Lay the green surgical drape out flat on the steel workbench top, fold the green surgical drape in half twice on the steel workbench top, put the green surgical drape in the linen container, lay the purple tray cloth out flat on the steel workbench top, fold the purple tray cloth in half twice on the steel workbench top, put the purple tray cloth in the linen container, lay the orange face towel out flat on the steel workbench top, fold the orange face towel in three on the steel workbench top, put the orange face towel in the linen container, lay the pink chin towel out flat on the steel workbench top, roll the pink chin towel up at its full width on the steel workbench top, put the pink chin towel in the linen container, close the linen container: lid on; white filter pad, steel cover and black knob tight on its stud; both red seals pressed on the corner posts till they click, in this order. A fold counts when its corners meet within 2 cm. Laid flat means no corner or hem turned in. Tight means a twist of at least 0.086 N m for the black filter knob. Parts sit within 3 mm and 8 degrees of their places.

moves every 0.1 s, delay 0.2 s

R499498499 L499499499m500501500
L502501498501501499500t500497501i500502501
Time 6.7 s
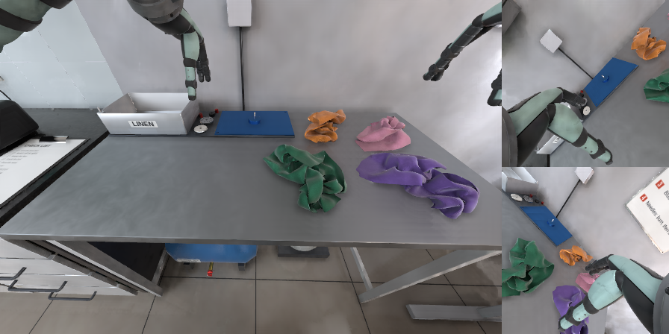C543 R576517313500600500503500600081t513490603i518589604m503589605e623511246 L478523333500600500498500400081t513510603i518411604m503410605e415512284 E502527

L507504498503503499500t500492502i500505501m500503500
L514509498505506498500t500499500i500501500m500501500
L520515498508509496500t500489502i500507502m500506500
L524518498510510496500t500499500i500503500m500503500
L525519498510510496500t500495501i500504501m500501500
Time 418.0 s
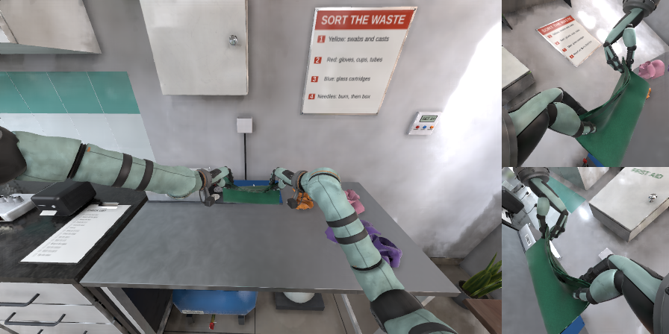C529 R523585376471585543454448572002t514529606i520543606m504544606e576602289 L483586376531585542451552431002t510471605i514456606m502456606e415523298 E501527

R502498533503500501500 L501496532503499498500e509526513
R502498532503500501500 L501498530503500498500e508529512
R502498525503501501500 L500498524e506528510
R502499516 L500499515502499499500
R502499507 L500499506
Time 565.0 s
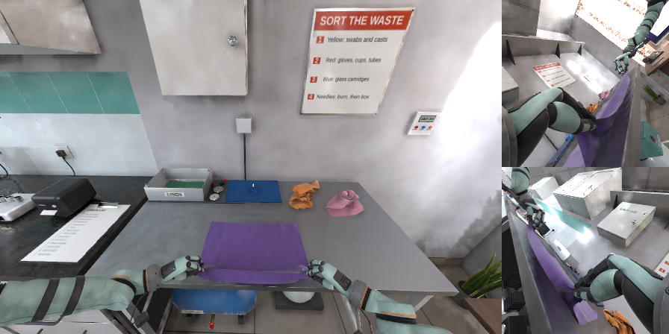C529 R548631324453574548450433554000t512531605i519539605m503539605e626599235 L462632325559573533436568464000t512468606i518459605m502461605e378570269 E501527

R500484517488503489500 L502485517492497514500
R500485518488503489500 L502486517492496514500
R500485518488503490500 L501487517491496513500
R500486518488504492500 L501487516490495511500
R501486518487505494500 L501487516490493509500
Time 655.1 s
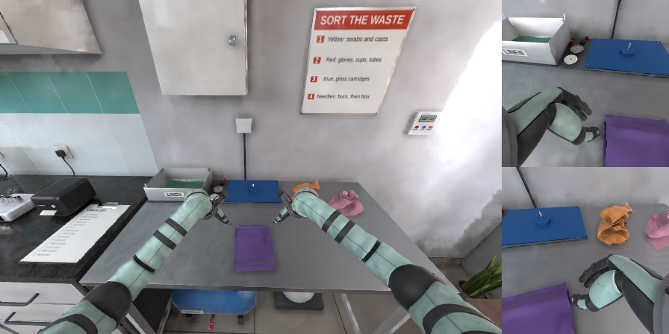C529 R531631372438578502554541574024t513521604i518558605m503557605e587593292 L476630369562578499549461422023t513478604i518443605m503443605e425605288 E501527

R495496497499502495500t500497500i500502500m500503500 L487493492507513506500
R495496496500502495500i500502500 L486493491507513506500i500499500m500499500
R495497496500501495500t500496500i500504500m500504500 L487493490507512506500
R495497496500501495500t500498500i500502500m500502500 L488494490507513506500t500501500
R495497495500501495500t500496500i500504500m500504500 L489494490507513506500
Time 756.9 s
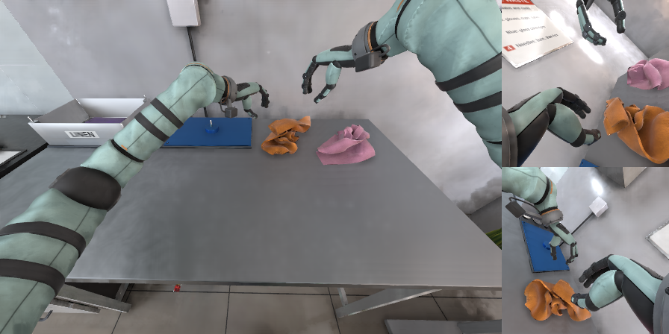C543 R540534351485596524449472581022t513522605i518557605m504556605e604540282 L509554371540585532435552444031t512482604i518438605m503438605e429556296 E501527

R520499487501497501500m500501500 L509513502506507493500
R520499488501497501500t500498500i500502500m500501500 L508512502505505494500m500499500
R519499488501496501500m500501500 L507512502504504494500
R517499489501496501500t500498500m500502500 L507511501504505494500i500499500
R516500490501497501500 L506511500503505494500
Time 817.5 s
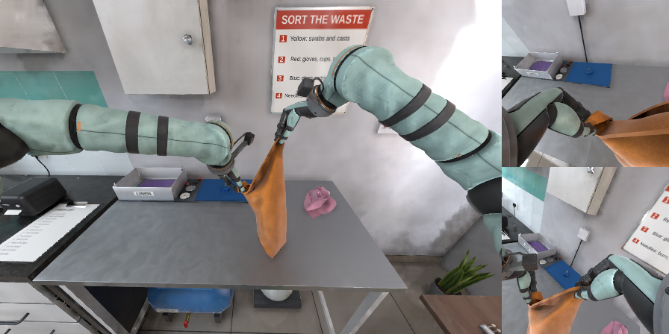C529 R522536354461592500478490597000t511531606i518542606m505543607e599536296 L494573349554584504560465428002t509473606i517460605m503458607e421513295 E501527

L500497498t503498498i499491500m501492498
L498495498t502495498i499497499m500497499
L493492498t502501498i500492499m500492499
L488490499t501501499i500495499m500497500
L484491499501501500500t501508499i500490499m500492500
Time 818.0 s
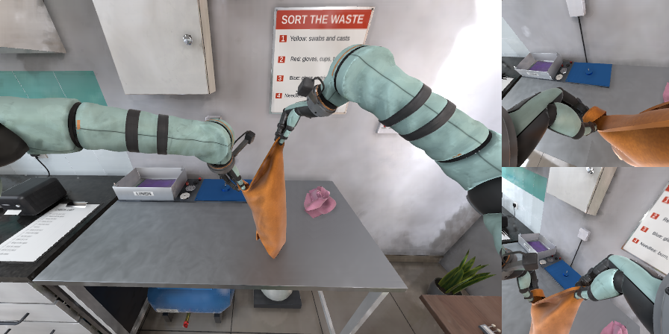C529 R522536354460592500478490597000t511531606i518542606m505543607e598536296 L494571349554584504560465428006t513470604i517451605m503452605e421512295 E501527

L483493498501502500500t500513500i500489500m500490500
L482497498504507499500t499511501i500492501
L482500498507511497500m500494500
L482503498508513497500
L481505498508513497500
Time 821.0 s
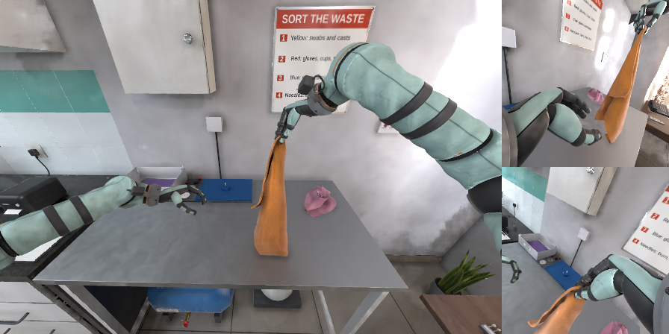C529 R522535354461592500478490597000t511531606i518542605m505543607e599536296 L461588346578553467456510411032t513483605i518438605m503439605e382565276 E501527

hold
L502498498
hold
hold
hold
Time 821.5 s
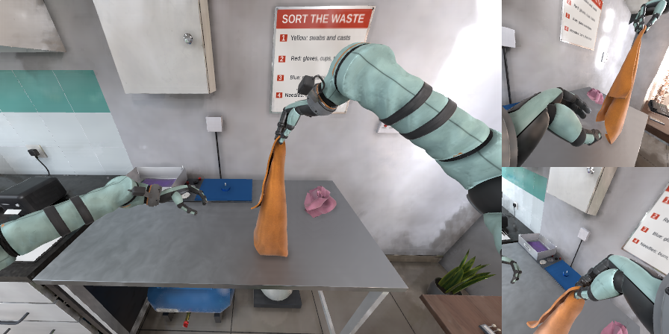C529 R522535354461592500478490597000t511531606i518542605m505543607e599536296 L462589346578553467456510411032t513483605i518438605m503439605e382565276 E501527

hold
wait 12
L501499499
L505499500502499500500
L512500501505498499500
L521502501508496499500e504502505
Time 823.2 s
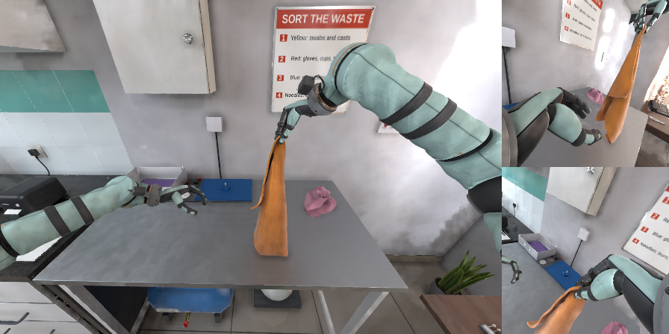C529 R522535354461592500478490597000t511531606i518542605m505543607e599536296 L462589346578553468456510411032t513483605i518438605m503439605e382565276 E501527

L529502501511494498500e505501507
L534500500515492497500e506504507
L537498498518491496500e507505508
L537495494519491495500
L534491490519490494500
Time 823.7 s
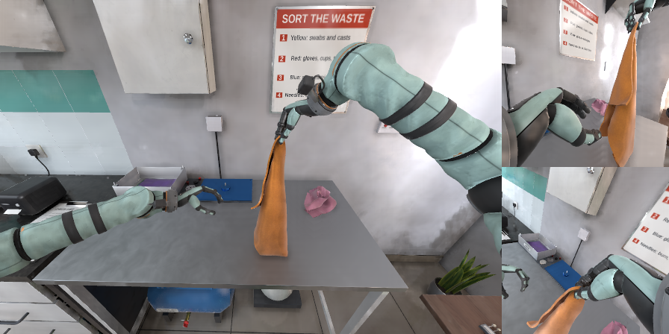C529 R522535354461592500478490597000t511531606i518542605m505543607e599536296 L476590348582555488466530411032t513483605i518438605m503439605e384566278 E501527

L528487487517490493500
L522487486514492493500
L516488487511493494500
L510490489508495495500
L506493493504497497500
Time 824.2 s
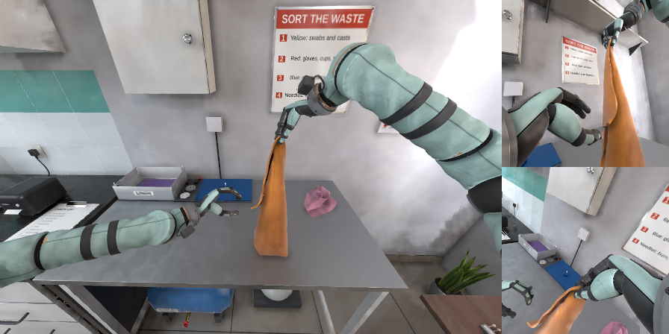C529 R522535354461592500478490597000t511531606i518542605m505543607e599536296 L492584343588544520487561422032t513483605i518438605m503439605e388568283 E501527

hold
hold
hold
L502500499t500501500m500499501
L505501500t500502500i500498500m500497501
L508503501501500499500t500503500i500497500m500497500
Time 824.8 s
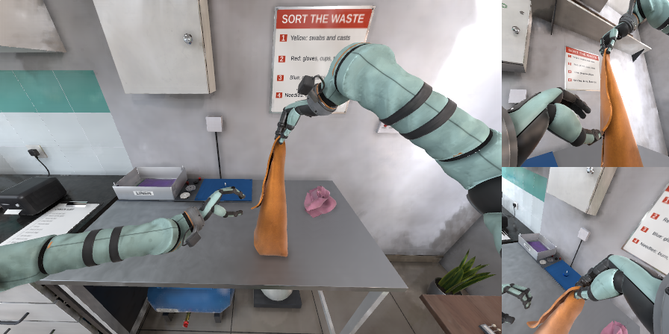C529 R522535354461592500478490597000t511531606i518542605m505543607e599536296 L494583342588541524491564424032t513483605i518438605m503439605e389569284 E501527

L511504501t500502500i500498500
L511504501t500503500i500498500m500498500
L511504502t500502500
L510503502
L510502501
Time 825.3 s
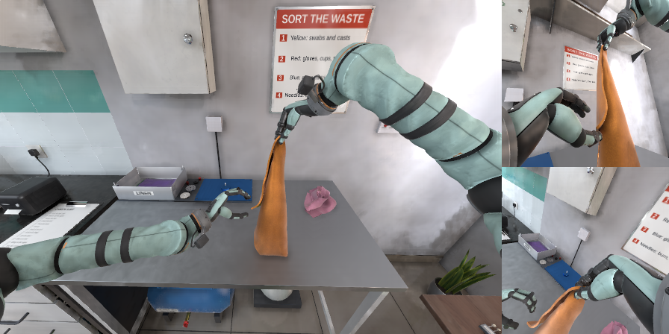C529 R522535354461592500478490597000t511531606i518542605m505543607e599536296 L499586343589540524492565424038t513486605i518435605m503435605e393573287 E501527

L510502501
L509502501
L507501500
L504500500
L502499500
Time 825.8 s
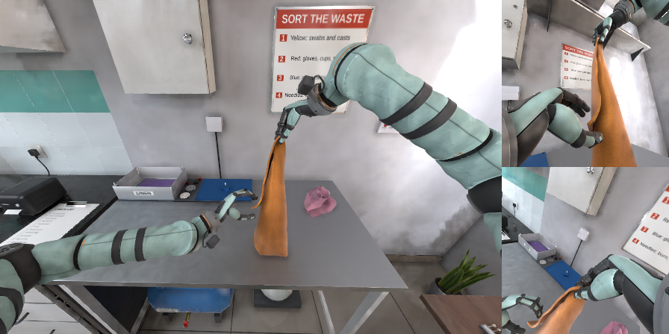C529 R522535354461592500478490597000t511531606i518542605m505543607e599536296 L504588345589540524492565424039t512487605i518435605m503435606e397575290 E501527

hold
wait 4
L499498498
hold
hold
hold
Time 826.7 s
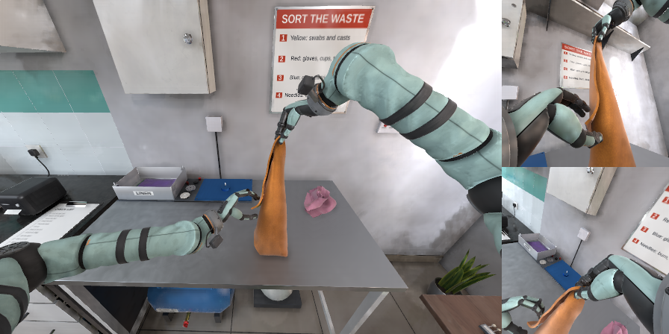C529 R522535354460592500478490597000t511531606i518542605m505543607e599536296 L505588345589540524492565424039t512487605i518435605m503435606e397575290 E501527

Lt500497500i500502500m500501500
Lt501491499i500505499m500503499
Lt500497500i500502500m500501500
Lt501491498i500506499m500504499
L501498500t500498500i500503500m500504500
Lt500497500i500504500m500505500
L501498500t499494501i500508501m500509501
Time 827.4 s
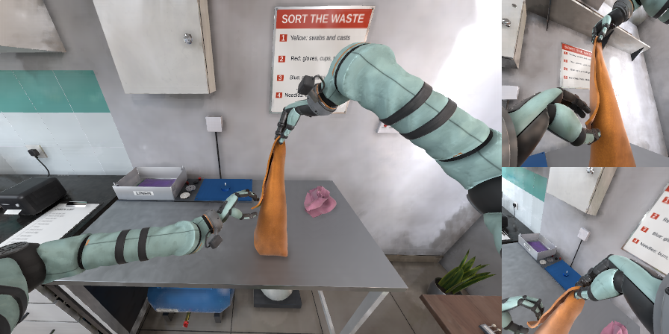C529 R522535354461592500478490597000t511531606i518542605m505543607e599536296 L504588345589540524492565424028t513480604i518440605m503438605e397575290 E501527

L501497500t499491500i500510500m500511500
Lt500497499i500502499m500501499
L500498499t500501500i500502500m500502500
Lt500498500i500504500m500505500
L500498499t500498501i500503501m500504501
Li500505500m500506500
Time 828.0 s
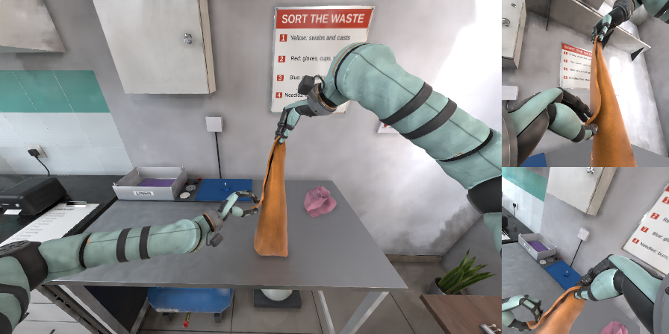C529 R522535354460592500478490597000t511531606i518542605m505543607e599536296 L505587346589540524492565424015t513474604i518447605m503446605e398574291 E501527

Lt500496500i500506500m500506500
Lt500495500i500506500
Lt500495500i500506500m500506500
Lt500495500i500507499m500506500
Lt500493499i500507498m500507499
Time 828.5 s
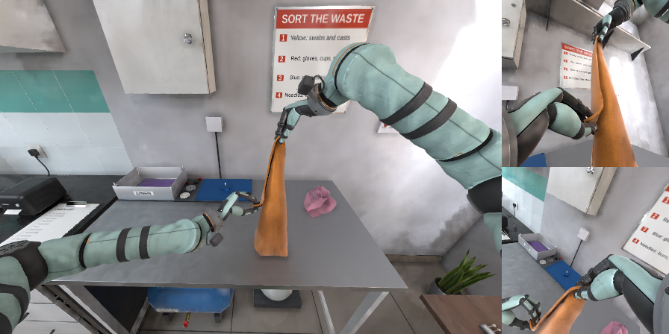C529 R522535354460592500478490597000t511531606i518542605m505543607e599536296 L505587346589540524492565424002t513470605i518455606m503455606e398574291 E501527

Lt500494498i500505498m500503498
Lt501487496i499509497m501506497
Lt502480492i498513494m501509495
Lt502477491i498514494m501510495
hold
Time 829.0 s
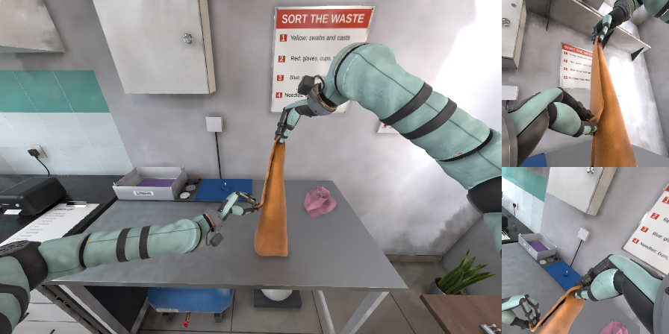C529 R522535354461592500478490597000t511531606i518542605m505543607e599536296 L505587346589540524492565424000t512470605i518459605m503456607e398574291 E501527

hold
hold
hold
L498497499502502502500
R501498499 L496495500504504504500
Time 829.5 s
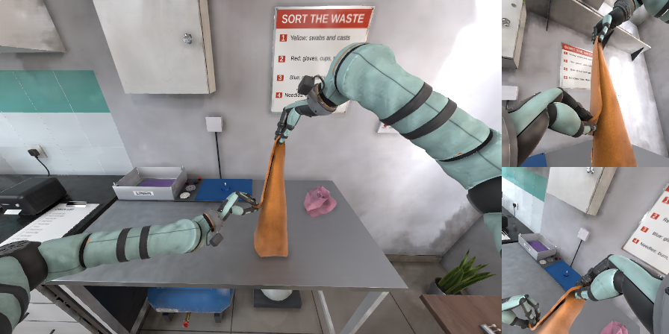C529 R522535354461592500478490597000t511531606i518542605m505543607e599536296 L505587346589540524492565424000t512469605i516459605m502457607e398574291 E501527

R502498500 L493491500506506506500
L490487501508508508500
R502499499 L489485501509508509500
R503499499501499499500 L488485502509508509500
R503498499502499499500 L488483502509508510500
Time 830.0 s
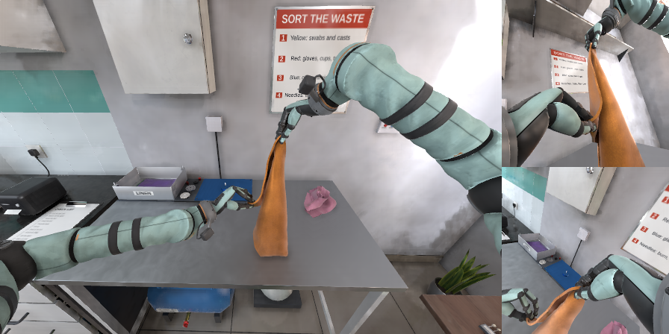C529 R522535354460592500478490597000t511531606i518542605m505543607e599536296 L501584347586547520477571433000t512469605i516459605m502457607e395572289 E501527

R503497499504499498500 L487481502509507511500
R503497499505499497500 L486479502508506512500
R504498499506499497500 L485477502507505512500
R504498499509499497500 L485473503506504513500
R505497500511499497500 L484470504505502514500
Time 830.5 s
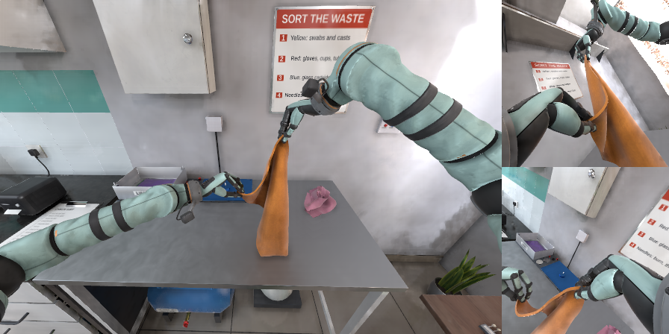C529 R524535355464593507475484596000t511531606i518542605m505543607e600537296 L492573349576563517452572450000t512469605i516460605m502457607e391571286 E501527

R505497501512499497500 L485468505503498513500
R505498502513499497500 L487468506501495511500
R505497503513500496500 L488468508500492509500
R505497505513500497500 L488467510499489508500
R505497506513500498500 L489468510499487506500
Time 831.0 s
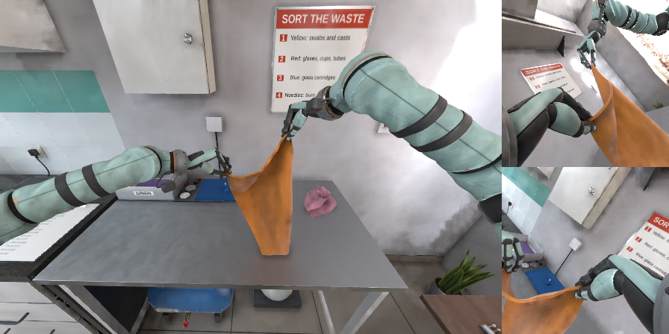C529 R527534357469592526473466590000t511531606i518542605m505543607e603539294 L484559352561576523439563451000t511469605i516460605m502457607e389554286 E501527

R505498507512500498500 L491469510501486504500
R505496507511500499500 L494470510503486503500
R505495507510499500500 L495472510505486501500
R504493508510499500500 L495474511507486500500
R503492508510499500500 L496475511507486500500
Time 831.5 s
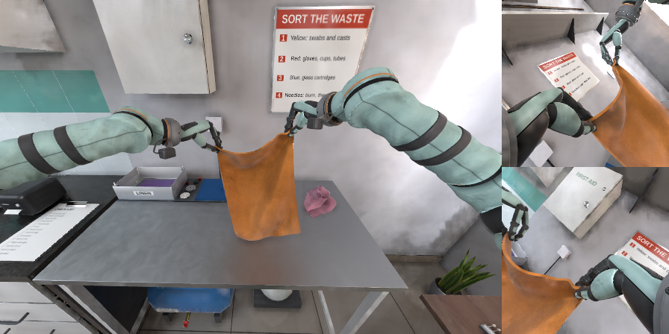C529 R530532362472584547471446579000t511531606i518542606m505543607e606545293 L478541360545580540450559437000t511469605i516460605m502457607e390533283 E501527

R503491508509499500500 L497476511507486500500
R504491508509499500500 L498476510507486500500
R503493507507500500500 L500481508505489500500
R502495504505500500500 L501487505504493500500
R501496501 L500493502
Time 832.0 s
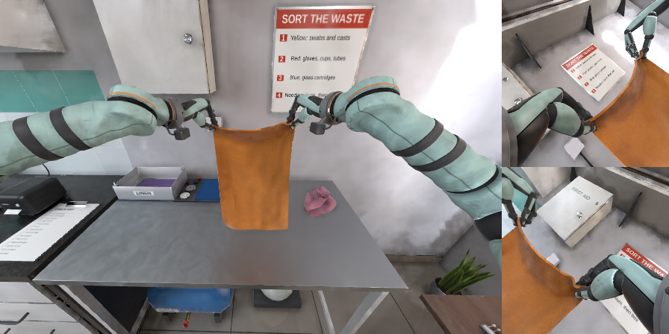C529 R531528367471576559470435569000t511531606i518542606m505543607e606549293 L476530366534575557465567434000t511469605i516460605m502457607e393531285 E501527

L500497499501499500500
hold
hold
hold
hold
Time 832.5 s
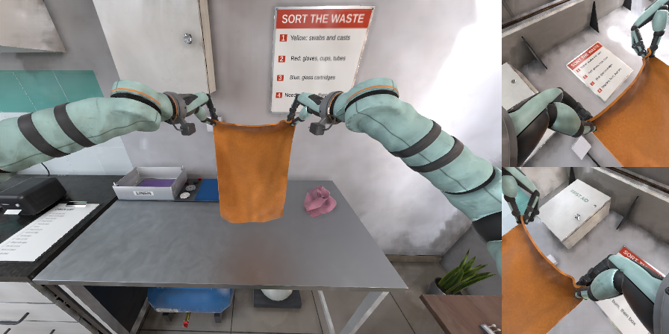C529 R531527368471574561469432567000t511531606i518542606m505543607e606549294 L476528368531573561468569435000t511469605i516460605m502457607e395530287 E501527

hold
hold
hold
hold
hold
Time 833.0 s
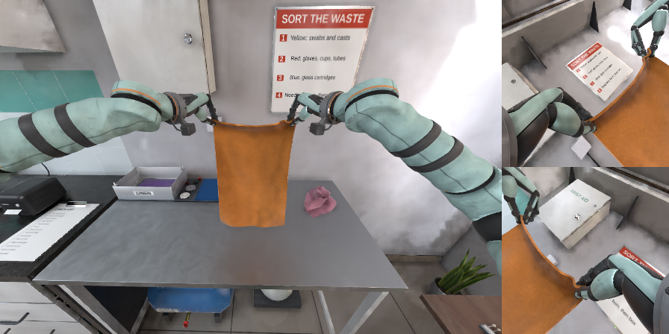C529 R531527368471574561470432567000t511531606i518542606m505543607e606550294 L476528368531573561467568435000t511469605i516460605m502457607e395530287 E501527

hold
hold
hold
hold
hold
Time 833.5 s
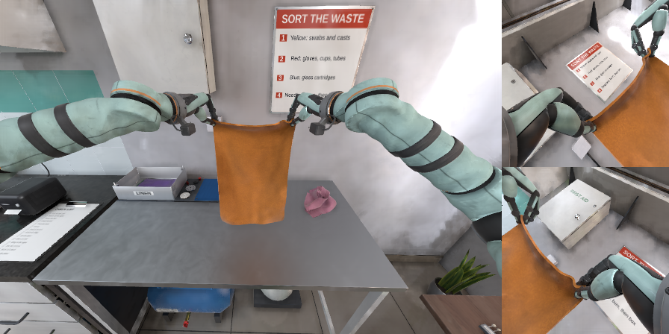C529 R531527368471574561470432567000t511531606i518542606m505543607e606550294 L476528368531573561467568435000t511469605i516460605m502457607e395530287 E501527

hold
hold
hold
hold
hold
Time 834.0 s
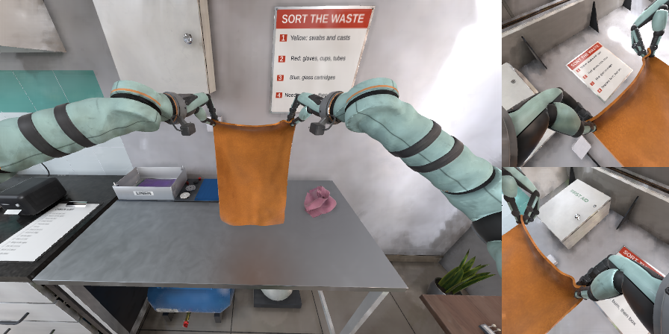C529 R531527368471574561470432567000t511531606i518542606m505543607e606550294 L476528368531573561467568435000t511469605i516460605m502457607e395530287 E501527

hold
hold
hold
hold
hold
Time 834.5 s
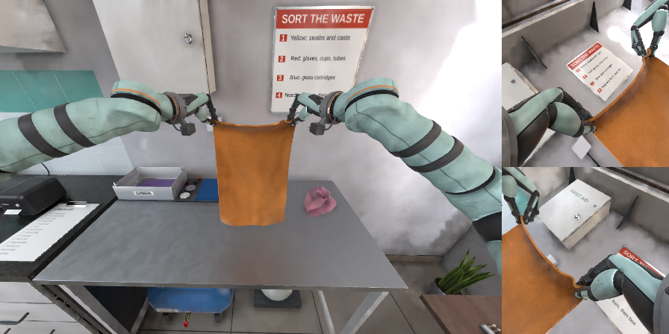C529 R531527368471574561470432567000t511531606i518542606m505543607e606550294 L476528368531573561467568435000t511469605i516460605m502457607e395530287 E501527

hold
hold
B499497500
B499487500
B500473500
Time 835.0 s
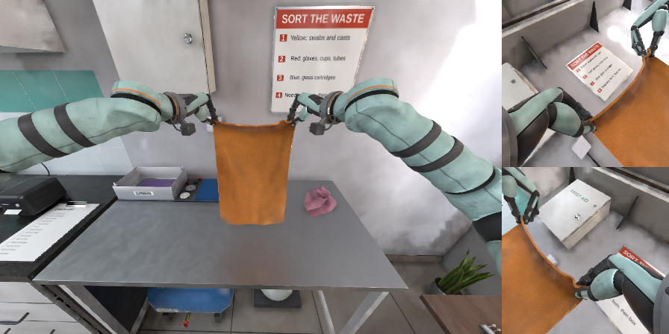C529 R532527368471574561469433567000t511531606i518542606m505543607e607549293 L476528368531573561468568435000t511469605i516460605m502457607e395530287 E501527

B501459500
B500450500
B500447500
B500450499
B500460499
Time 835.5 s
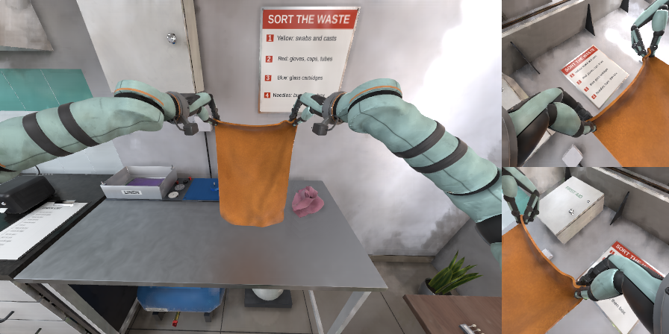C529 R533527368471574561470433567000t511531606i518542606m505543607e605550293 L477528368531573561467568435000t511469605i516460605m502457607e393530288 E501527

B500474500
hold
hold
hold
hold
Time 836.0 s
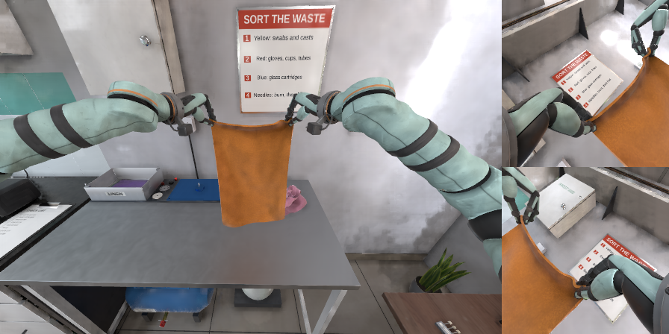C529 R530527368471574561470432567000t511531606i518542606m505543607e603549295 L474528368531573561467568435000t511469605i516460605m502457607e391530286 E501527

L508498498500500501500
L508498498
hold
hold
hold
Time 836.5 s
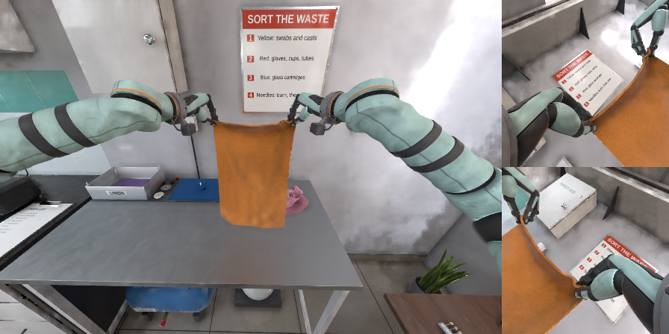C529 R532527368471574561470432567000t511531606i518542606m505543607e605550294 L476528368531573561467568435000t511469605i516460605m502457607e394530287 E501527

hold
hold
hold
hold
hold
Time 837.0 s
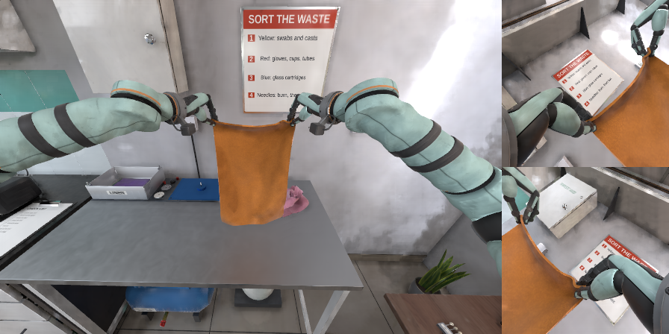C529 R532527368471574561469433567000t511531606i518542606m505543607e607550294 L476528368531573561467568435000t511469605i516460605m502457607e395530287 E501527

hold
hold
hold
hold
hold
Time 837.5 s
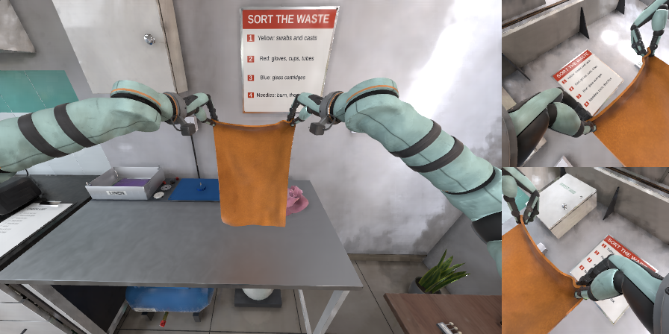C529 R531527368471574561470432567000t511531606i518542606m505543607e606550294 L476528368531573561467568435000t511469605i516460605m502457607e395530287 E501527

hold
hold
hold
hold
hold
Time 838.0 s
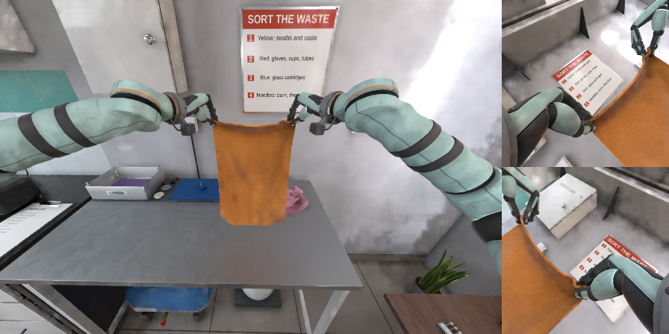C529 R531527368471574561470432567000t511531606i518542606m505543607e606550294 L476528368531573561467568435000t511469605i516460605m502457607e395530287 E501527

hold
hold
hold
hold
hold
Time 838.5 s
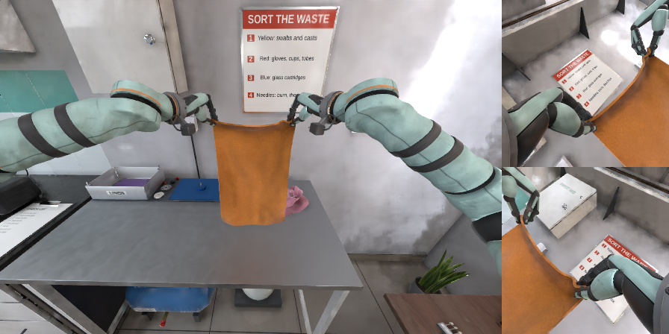C529 R531527368471574561470432567000t511531606i518542606m505543607e606550294 L476528368531573561467568435000t511469605i516460605m502457607e395530287 E501527

hold
hold
hold
hold
hold
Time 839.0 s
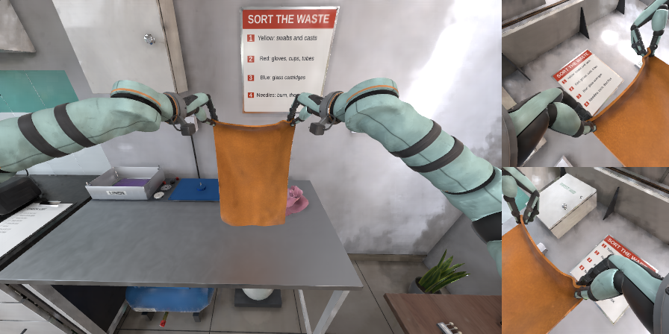C529 R531527368471574561470432567000t511531606i518542606m505543607e606550294 L476528368531573561467568435000t511469605i516460605m502457607e395530287 E501527

hold
hold
hold
hold
hold
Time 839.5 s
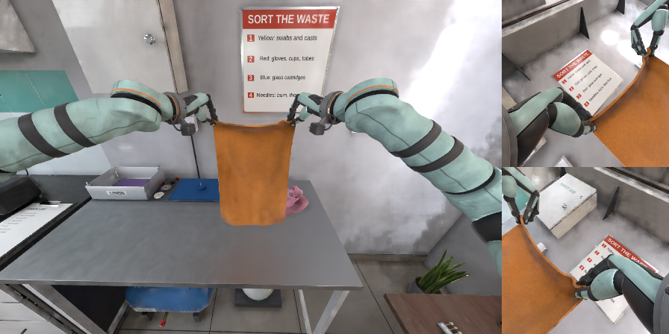C529 R531527368471574561470432567000t511531606i518542606m505543607e606550294 L476528368531573561467568435000t511469605i516460605m502457607e395530287 E501527

hold
hold
hold
hold
hold
hold
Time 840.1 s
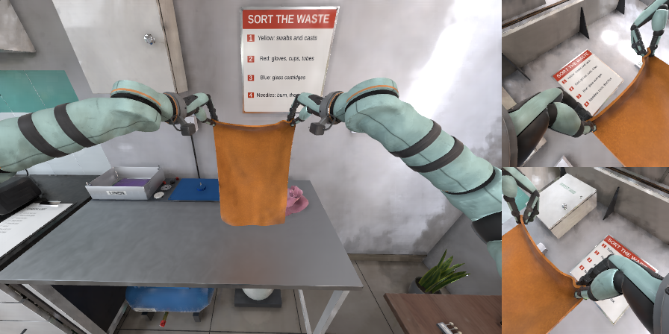C529 R531527368471574561470432567000t511531606i518542606m505543607e606550294 L476528368531573561467568435000t511469605i516460605m502457607e395530287 E501527

hold
hold
R500499503501500500500 L500499503501500500500
R499499509503501501500 L499499509502499499500
R498500517504502502500 L498499516504498498500
R498500522505502502500 L498500522506497498500
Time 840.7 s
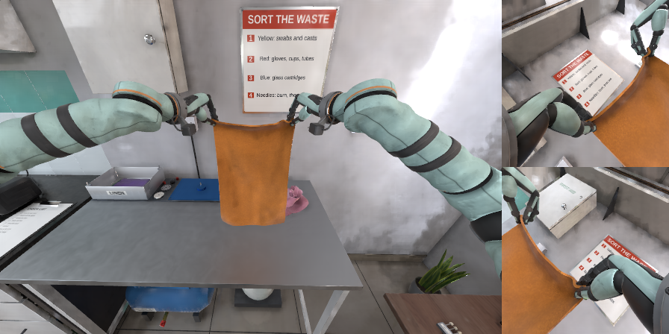C529 R531527370471573562470432566000t511531606i518542606m505543607e606550294 L476528369531572562468569435000t511469605i516460605m502457607e395530287 E501527

R498500525506503502500 L498501525506497497500
R498500525507503502500 L498500525506498497500
R498500525507503503500 L498500524506497498500
R499500524507503503500 L498500524506497498500
R499500524507502502500 L498500524507497497500
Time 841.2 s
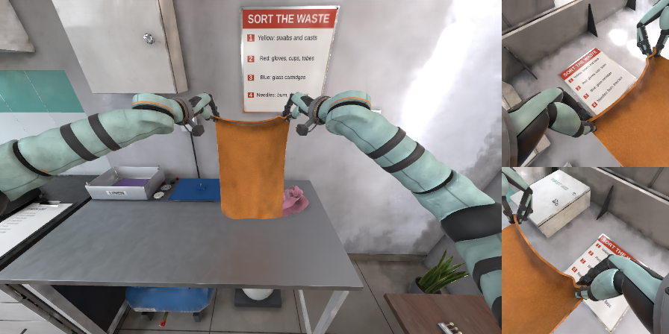C529 R530527385471564571477423560000t511531606i518542606m505543607e598555299 L474529384531564570474577441000t511469605i516460605m502457607e400538294 E501527

R499501524507502502500 L499501524507497497500
R499501524507503503500 L499502524506497497500
R499501525506503503500 L498503524506497497500
R499502524506503502500 L498502524506497498500
R500503523506503501500 L499503523506497499500
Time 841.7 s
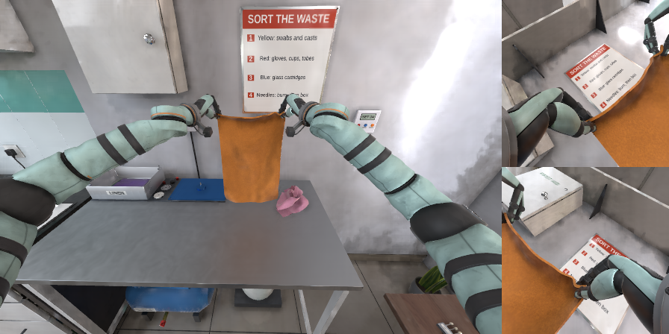C529 R530528398472555579482417552000t511532606i518542606m505544607e591559302 L473530397530555578481583448000t511469605i516460605m502457607e406545299 E501527

R500504523505503501500 L500504523506497498500
R500505523505502502500 L500505523505497498500
R500507523506502502500 L500506523505498498500
R501508523506503502500 L501507523506498498500
R501508523505503502500 L501508523506497499500
